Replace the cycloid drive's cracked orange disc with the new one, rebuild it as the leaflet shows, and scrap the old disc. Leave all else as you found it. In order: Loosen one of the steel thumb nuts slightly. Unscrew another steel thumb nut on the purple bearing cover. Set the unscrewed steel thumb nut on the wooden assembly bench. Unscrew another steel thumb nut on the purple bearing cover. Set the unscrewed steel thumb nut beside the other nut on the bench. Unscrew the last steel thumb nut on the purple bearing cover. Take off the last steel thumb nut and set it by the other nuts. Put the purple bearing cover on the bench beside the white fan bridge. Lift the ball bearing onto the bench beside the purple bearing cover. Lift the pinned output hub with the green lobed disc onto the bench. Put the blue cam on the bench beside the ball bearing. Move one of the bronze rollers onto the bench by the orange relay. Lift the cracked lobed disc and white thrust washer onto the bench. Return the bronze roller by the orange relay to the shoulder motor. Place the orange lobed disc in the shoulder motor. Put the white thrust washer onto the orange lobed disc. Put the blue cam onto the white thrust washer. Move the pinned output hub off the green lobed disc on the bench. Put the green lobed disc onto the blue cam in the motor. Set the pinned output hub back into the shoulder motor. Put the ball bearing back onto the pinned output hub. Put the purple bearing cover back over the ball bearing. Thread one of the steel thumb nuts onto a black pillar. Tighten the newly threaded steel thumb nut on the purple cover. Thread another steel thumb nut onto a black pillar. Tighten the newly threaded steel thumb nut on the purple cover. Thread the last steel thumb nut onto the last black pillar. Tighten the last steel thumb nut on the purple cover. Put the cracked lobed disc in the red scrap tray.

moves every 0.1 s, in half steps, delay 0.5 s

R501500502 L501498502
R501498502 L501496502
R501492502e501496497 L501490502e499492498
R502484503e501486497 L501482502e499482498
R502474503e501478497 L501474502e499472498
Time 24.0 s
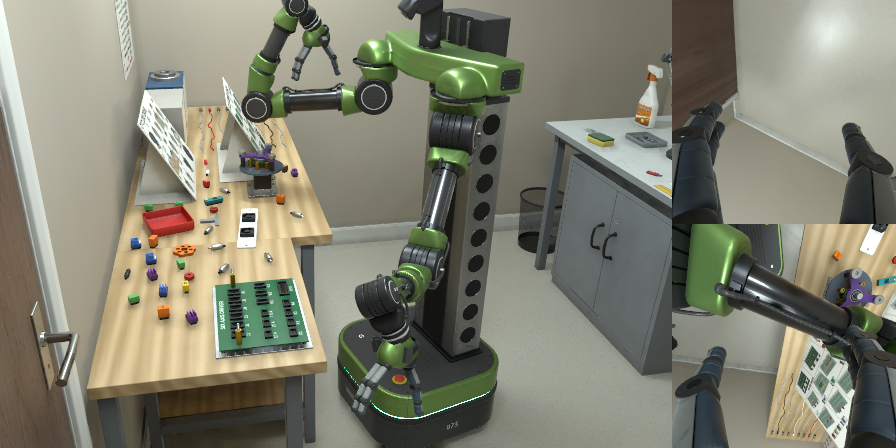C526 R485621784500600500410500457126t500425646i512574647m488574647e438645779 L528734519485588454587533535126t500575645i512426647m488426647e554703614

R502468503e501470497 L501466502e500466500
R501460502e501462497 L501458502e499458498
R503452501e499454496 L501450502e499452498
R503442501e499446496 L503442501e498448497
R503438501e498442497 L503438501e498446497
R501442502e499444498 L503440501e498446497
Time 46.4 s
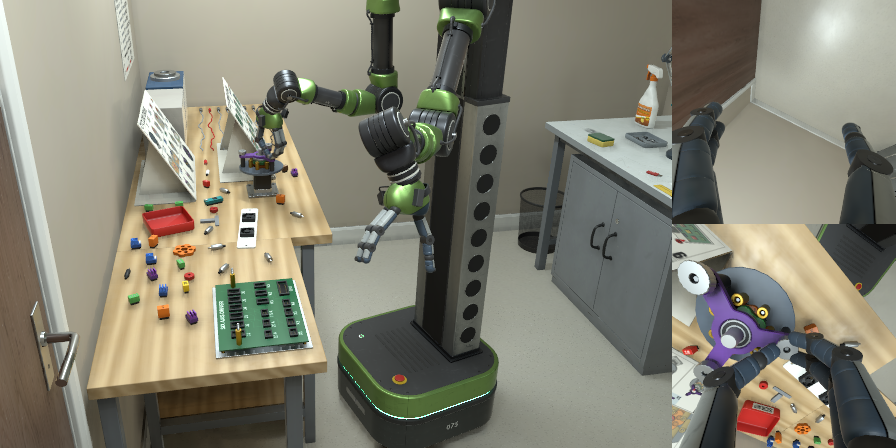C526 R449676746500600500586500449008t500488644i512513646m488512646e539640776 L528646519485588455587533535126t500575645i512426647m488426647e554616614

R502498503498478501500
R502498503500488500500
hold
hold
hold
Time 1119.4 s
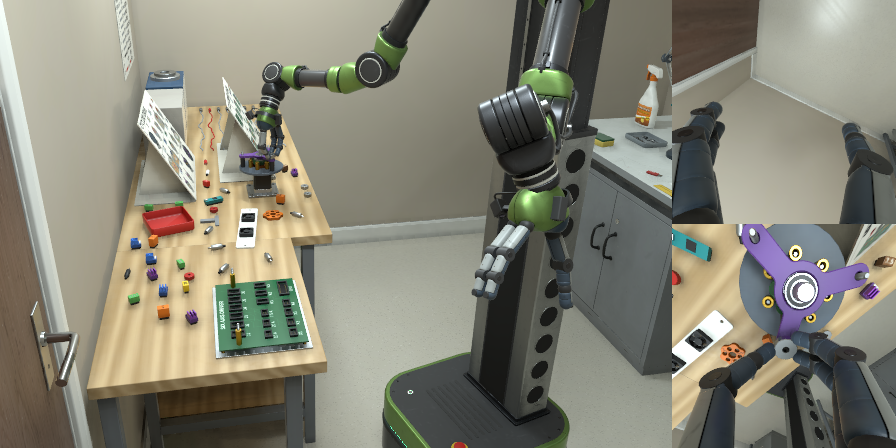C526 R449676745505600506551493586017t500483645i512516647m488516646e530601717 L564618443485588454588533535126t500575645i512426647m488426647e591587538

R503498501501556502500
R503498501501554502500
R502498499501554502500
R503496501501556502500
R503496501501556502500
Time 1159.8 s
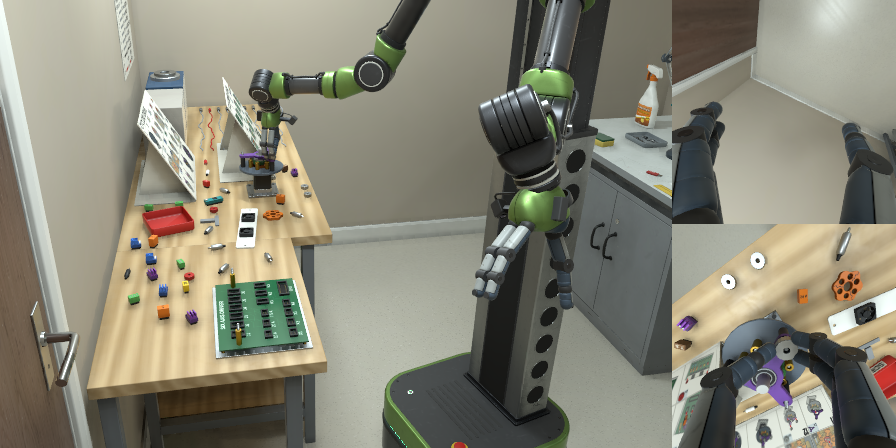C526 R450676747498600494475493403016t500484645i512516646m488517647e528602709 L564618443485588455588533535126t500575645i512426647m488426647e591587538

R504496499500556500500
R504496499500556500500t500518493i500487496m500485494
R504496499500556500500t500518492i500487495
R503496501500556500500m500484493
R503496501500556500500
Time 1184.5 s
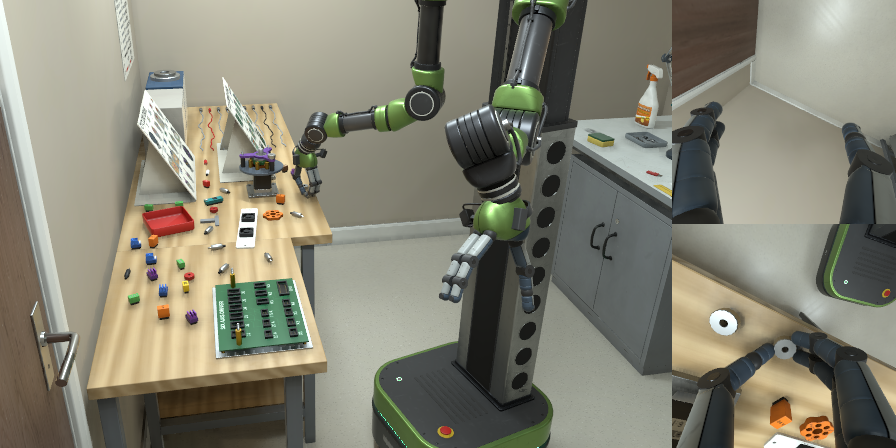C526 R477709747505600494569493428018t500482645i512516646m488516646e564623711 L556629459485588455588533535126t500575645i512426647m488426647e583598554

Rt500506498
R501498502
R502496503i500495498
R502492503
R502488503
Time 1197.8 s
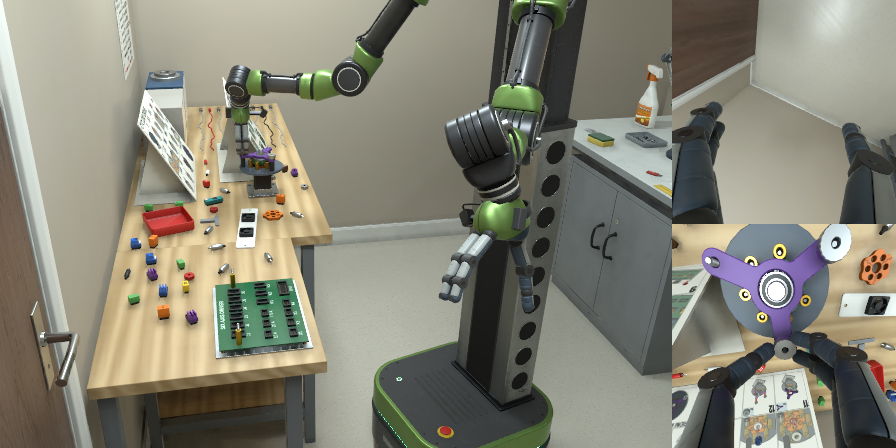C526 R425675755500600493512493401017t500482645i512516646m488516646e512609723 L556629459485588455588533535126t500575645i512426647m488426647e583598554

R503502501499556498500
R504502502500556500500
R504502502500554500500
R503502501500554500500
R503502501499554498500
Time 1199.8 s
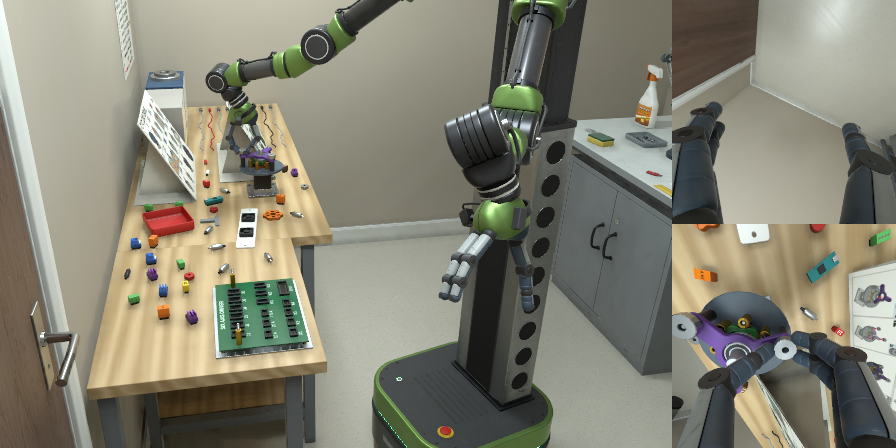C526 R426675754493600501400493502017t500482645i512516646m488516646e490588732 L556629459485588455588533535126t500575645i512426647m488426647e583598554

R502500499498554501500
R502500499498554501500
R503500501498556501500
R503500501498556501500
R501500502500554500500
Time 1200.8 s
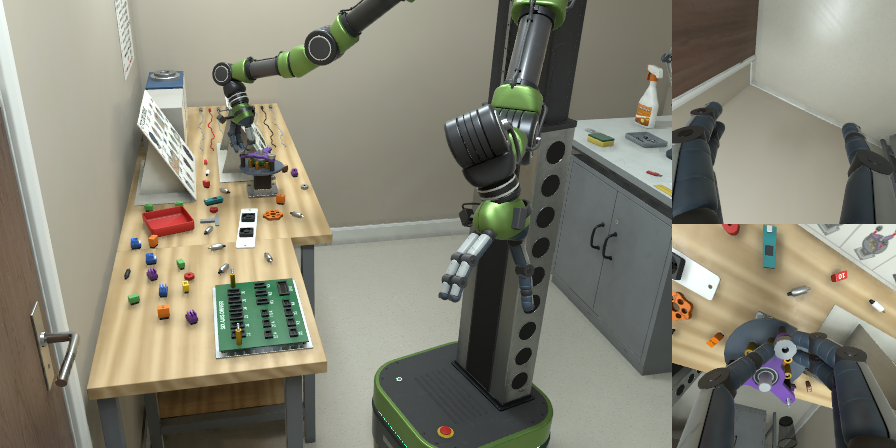C526 R426675754496600505436493577017t500482645i512516646m488516646e493590737 L556629459485588455588533535126t500575645i512426647m488426647e583598554

R500500500500554500500
R500500500500554500500
R502498499499554503500
R501498502499554503500
R501500502501554502500
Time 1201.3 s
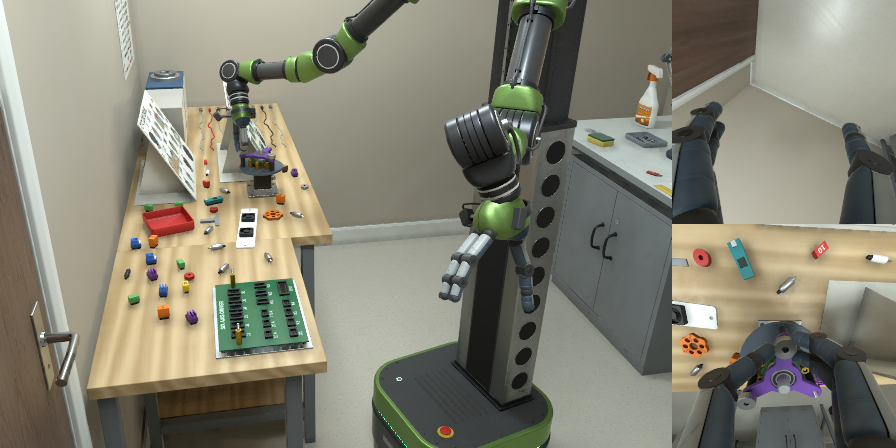C526 R426675754499600507474493596017t500482645i512516646m488516646e499596737 L556629459485588455588533535126t500575645i512426647m488426647e583598554

R501500502500554500500
R501500502500554500500
R501500502499554503500
R501500502501556502500
R501500502501556502500
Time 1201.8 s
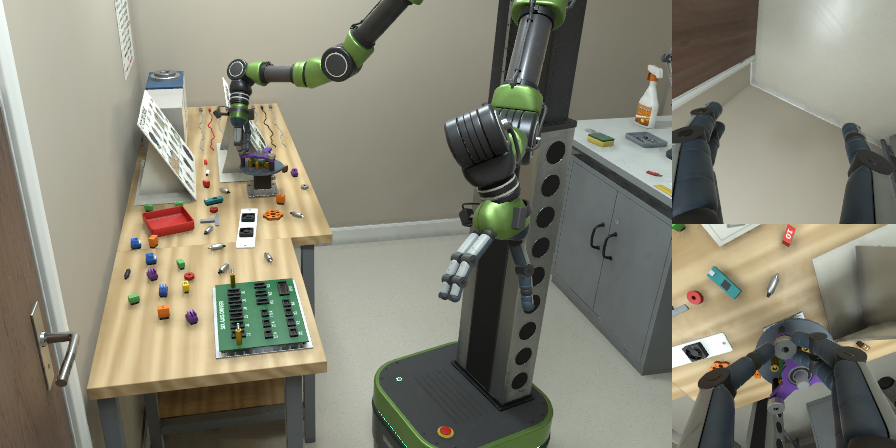C526 R426675754502600506516493599017t500482645i512516646m488516646e505601735 L556629459485588455588533535126t500575645i512426647m488426647e583598554

R501500502500554500500
R501500502500554500500
R501500502500554500500
R501498502501554502500
R501498502501554502500
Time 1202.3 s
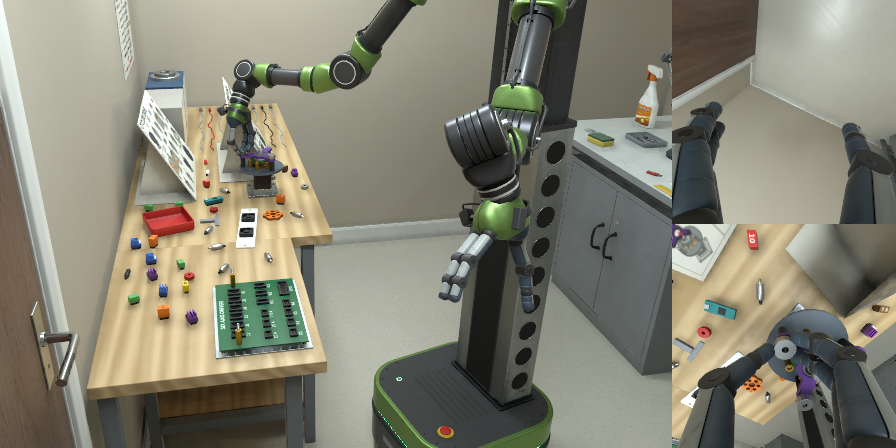C526 R425675754504600506555493583017t500482645i512516646m488516646e511606733 L556629459485588455588533535126t500575645i512426647m488426647e583598554

R501498502501554502500
R501498502500554500500
R501500502500554500500
R501500502500552500500
R501498502501548502500
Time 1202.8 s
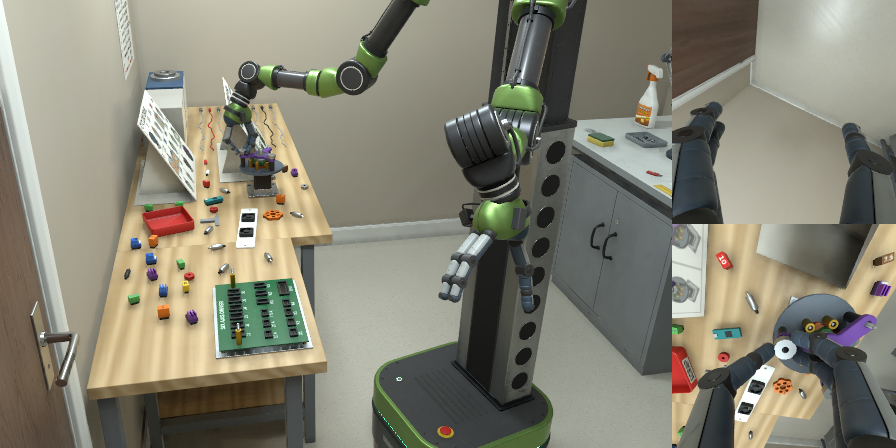C526 R425675754506600503585493553017t500482645i512516646m488516646e516610730 L556629459485588455588533535126t500575645i512426647m488426647e583598554

R501498502501538502500
R501498502500526500500
R501498502500514500500
hold
hold
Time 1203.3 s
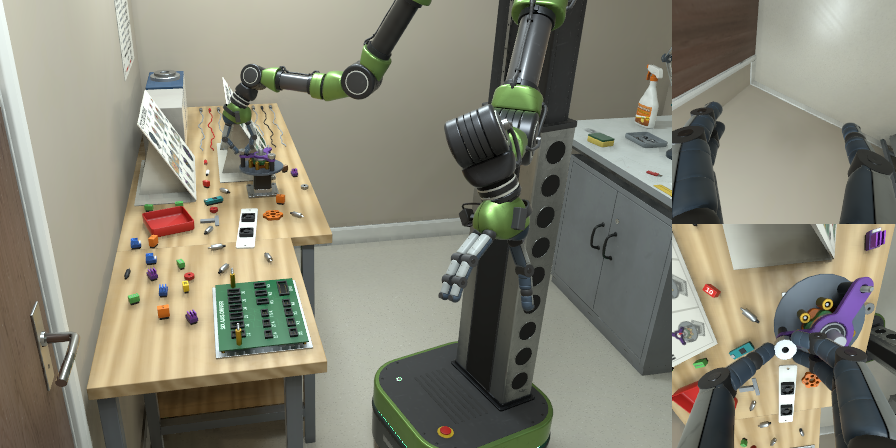C526 R425675754507600500599493514017t500482645i512516646m488516646e520612727 L556629459485588455588533535126t500575645i512426647m488426647e583598554

hold
Rt500503499i500497499m500497499
Rt500499500i500499500m500499500
Rt500498500i500502500m500502500
Rt500497500i500503500m500503500
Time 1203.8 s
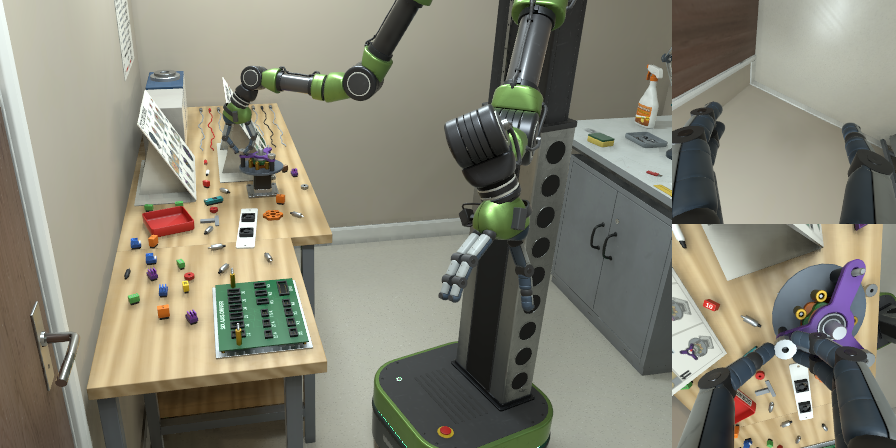C526 R425675754507600500600493498017t500482645i512516647m488516646e521613726 L556629459485588455588533535126t500575645i512426647m488426647e583598554

Rt500497500i500504500m500504500
Rt500495500i500507500m500506500
hold
Rt500497500m500504500
hold
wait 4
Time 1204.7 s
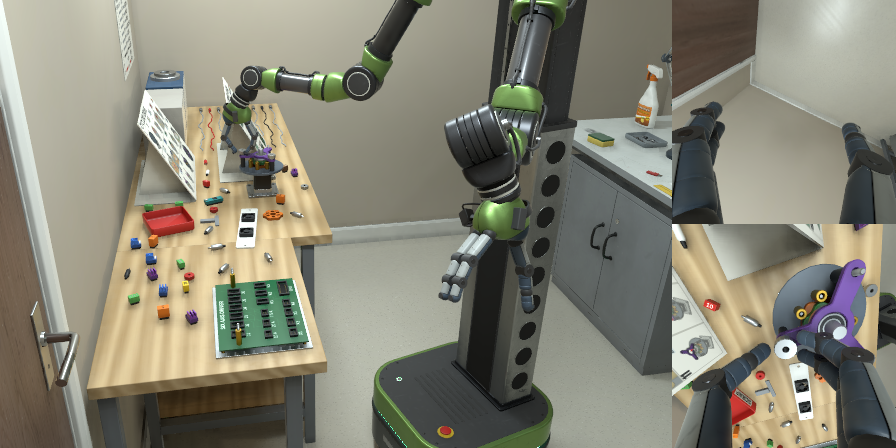C526 R425675754507600500600493498030t500476645i512523647m488523646e521613726 L556629459485588455588533535126t500575645i512426647m488426647e583598554

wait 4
R501500502500492500500t500499500
R500500500500484500500
R502500499500470500500
R502500499500456500500
R503500501500438500500
R503498501500424500500
R503498501500414500500
R502498499498410501500
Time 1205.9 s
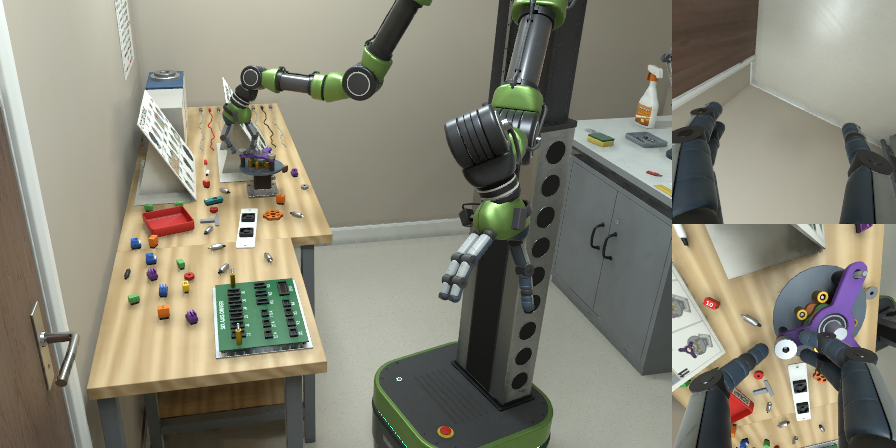C526 R425675754507600500600493503034t500474645i512525647m488525647e520613726 L556629459485588455588533535126t500575645i512426647m488426647e583598554

R503500498497408499500
R503498501497406499500
R506498501500406500500
R506498501500406500500
R504498499500406500500
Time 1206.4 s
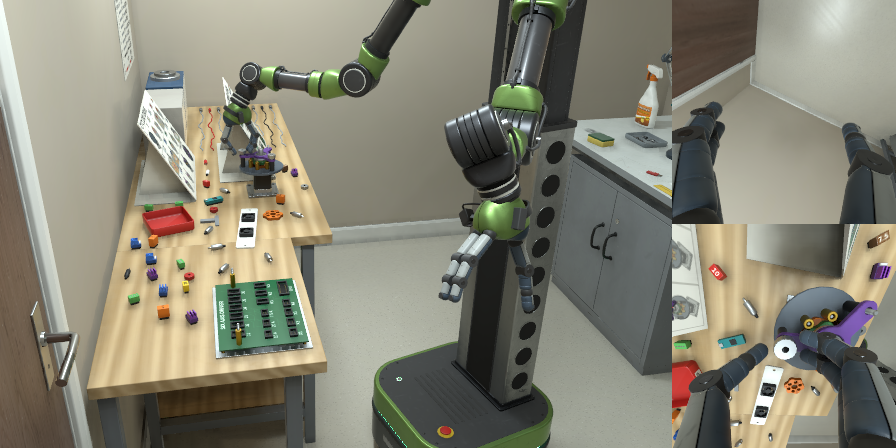C526 R425675754506600504587493549034t500474645i512525647m488525647e517611729 L556629459485588455588533535126t500575645i512426647m488426647e583598554

R504498499499406498500
R506498501499406498500
R506498501499406498500
R503496501500406500500
R503496501500406500500
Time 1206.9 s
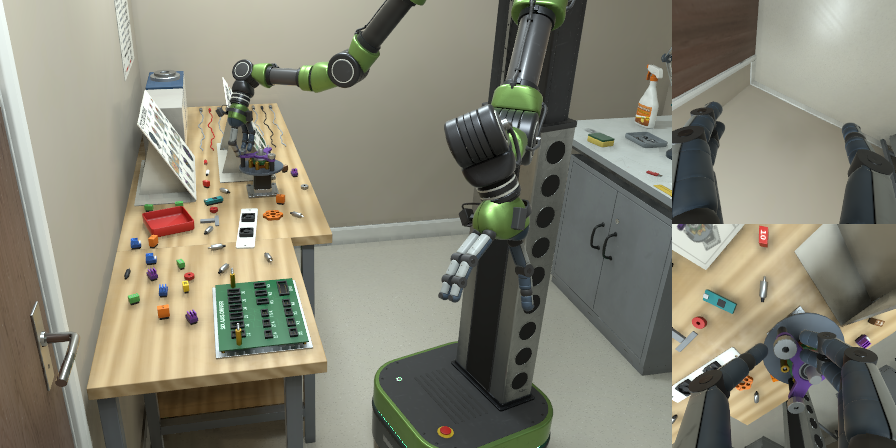C526 R426676754502600507533493594034t500474645i512525647m488525647e509605734 L556629459485588455588533535126t500575645i512426647m488426647e583598554

R503496501499406498500
R506496501499406498500
R506496501500406500500
R506498501500406500500
R505498504502406499500
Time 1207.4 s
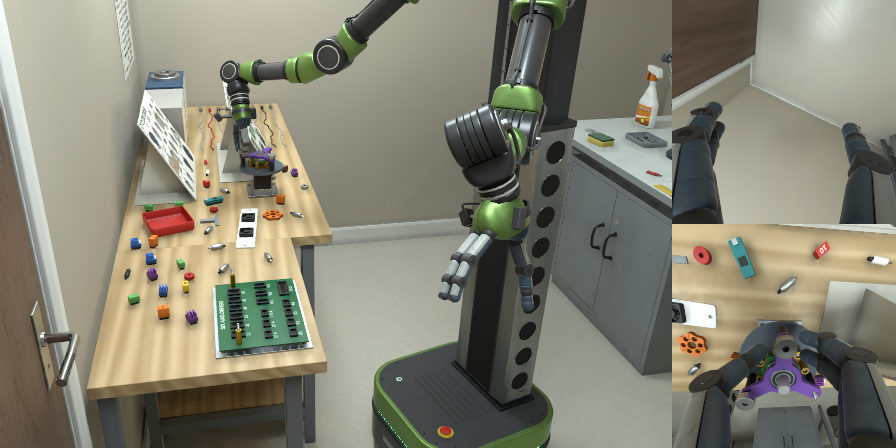C526 R426676754497600507461493592034t500474645i512525647m488525647e499595736 L556629459485588455588533535126t500575645i512426647m488426647e583598554

R503498505502406499500
R502500503500406500500
R504498502500406500500
R504498502500406500500
R501498502502406499500
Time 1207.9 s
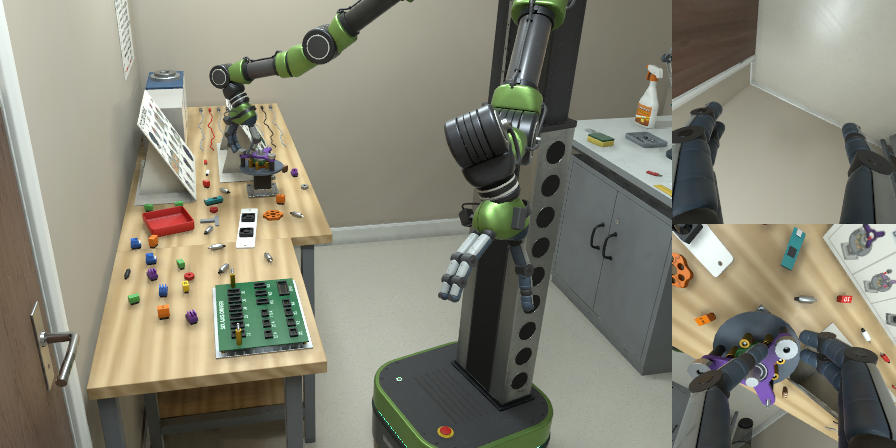C526 R426675754493600503410493542034t500474645i512525647m488525647e491589735 L556629459485588455588533535126t500575645i512426647m488426647e583598554

R501498502502406499500
R500500500500404500500
R501500502500406500500
R501498502501406502500
R501498502501406502500
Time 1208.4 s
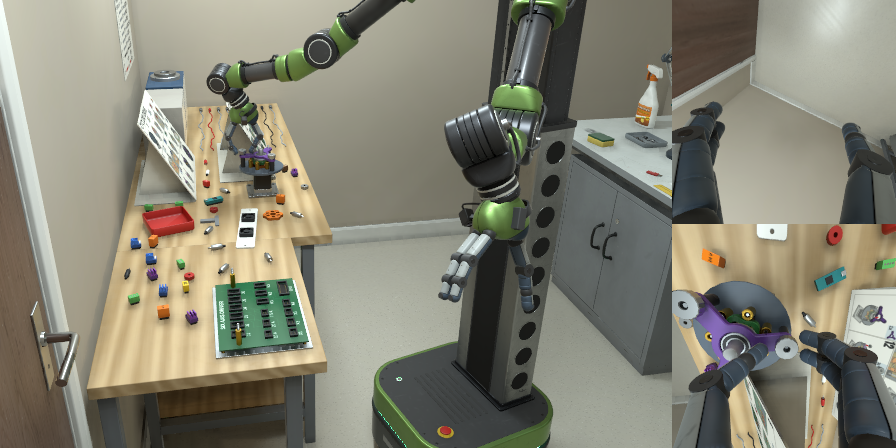C526 R426676755493600498405493470034t500474645i512525647m488525647e493592730 L556629459485588455588533535126t500575645i512426647m488426647e583598554

R500498500501406502500
R500498500501406502500
R500500500500406500500
R500500500500406500500
R498498501501406502500
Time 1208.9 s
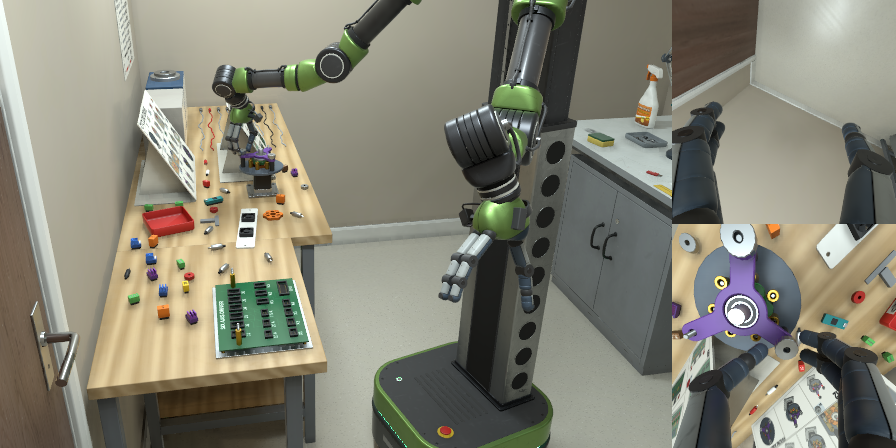C526 R426676755497600494449493414034t500474645i512525647m488525647e502601725 L556629459485588455588533535126t500575645i512426647m488426647e583598554

R500498500501410502500
R501498502501414502500
R501500502498426501500
R501500502498438501500
R500500500498454501500
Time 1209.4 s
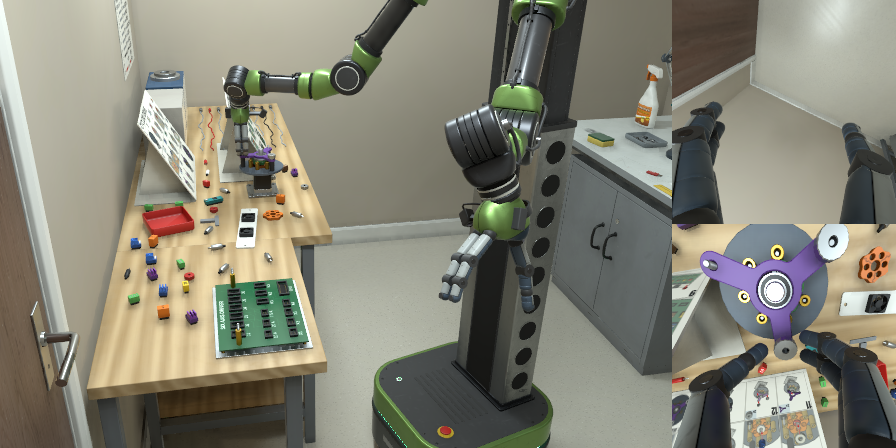C526 R425675755502600493520493402034t500474645i512525647m488525647e512609723 L556629459485588455588533535126t500575645i512426647m488426647e583598554

R500500500501468502500
hold
R503498501
hold
hold
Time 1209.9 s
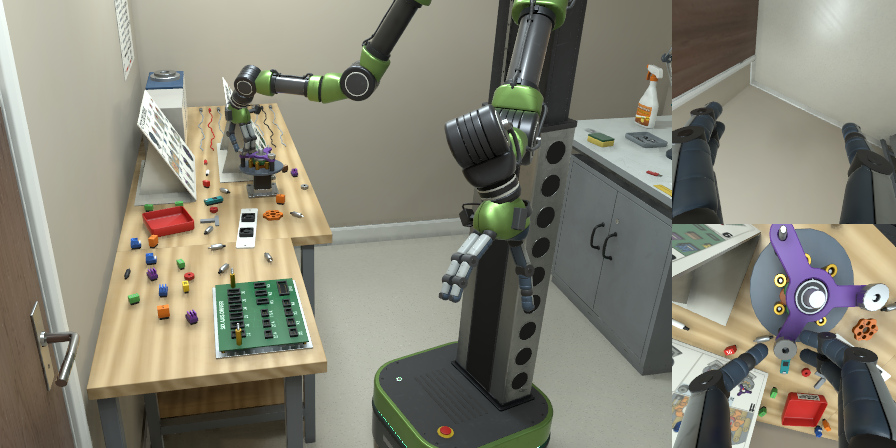C526 R425675755505600495574493433034t500474645i512525647m488525647e519612723 L556629459485588455588533535126t500575645i512426647m488426647e583598554

hold
Rt500503500i500495500m500496500
Rt500504500m500495500
Ri500494500
Rt500504500i500494500m500495500
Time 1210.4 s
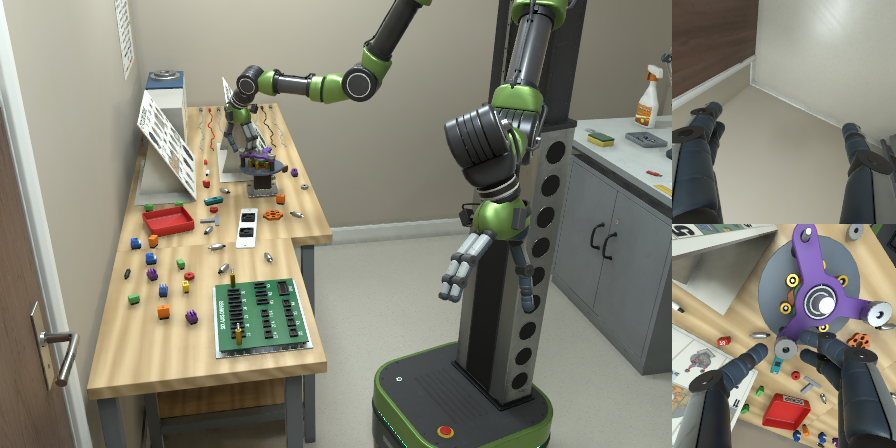C526 R425675754505600497583494444034t500474645i512525647m488525647e520613724 L556629459485588455588533535126t500575645i512426647m488426647e583598554

Rt500504500i500494500m500495500
Rt500504500i500494500m500495500
Rt500504500i500499499m500495500
R501500502t500499500i500498499m500499500
Rt500503499i500495498m500497499
Rt500507498i500492498m500494498
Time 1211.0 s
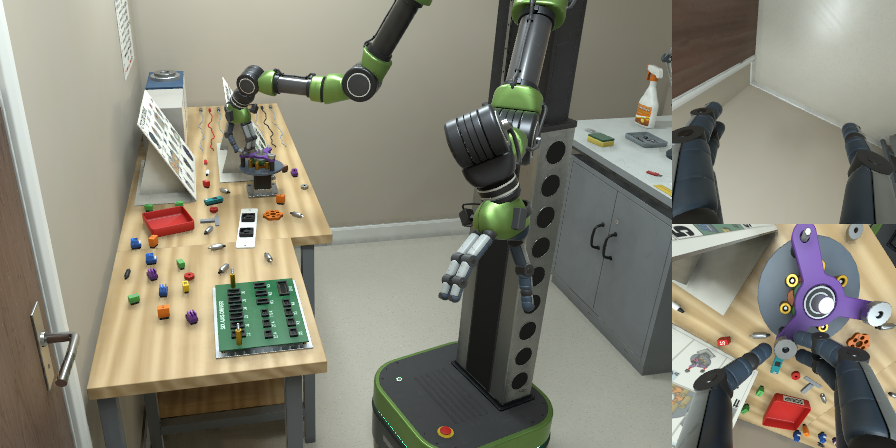C526 R425675754505600497582494444023t500479645i512518647m488519647e520613724 L556629459485588455588533535126t500575645i512426647m488426647e583598554

Rt500507498
Ri500492498m500494498
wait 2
R502500503500506500500
R502500503500514500500
R502500503500526500500
R502500503500538500500
R502498503500548500500
R502498503500552500500
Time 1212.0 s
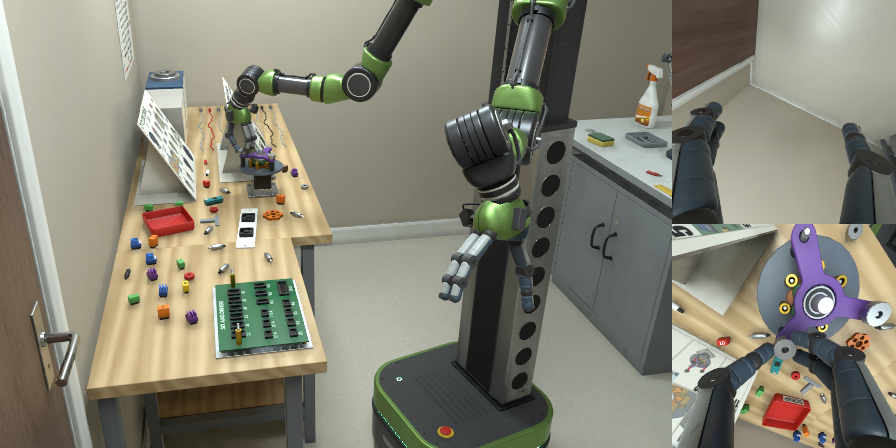C526 R425675754505600497582494444017t500482645i512516647m488516647e520613723 L556629459485588455588533535126t500575645i512426647m488426647e583598554

R502498503500554500500
R502498503500554500500
R502498503500554500500
R503498505500554500500
R503498505500554500500
